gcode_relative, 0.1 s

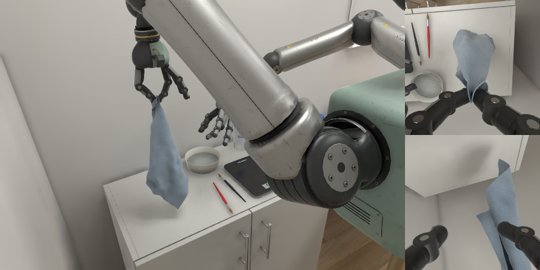R 590 139 1041, 2 77 -64, -98 15 14, 52, tips 0 -36 145, 23 102 129, 0 34 147, -23 102 129. L 547 308 1220, 1 -1 -100, 15 99 0, 0, tips 0 9 145, 23 -77 145, 0 -7 147, -23 -78 145. Camera -175 542 1510, 78 -39 -49, -48 -88 -5

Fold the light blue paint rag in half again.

T1 G91 G1 X3.0 Y9.8 Z-3.2 A2.0 B-1.7 C2.9 S52.4
T2 G91 G1 X0.0 Y0.0 Z0.0 A0.0 B0.0 C0.0 S0.1
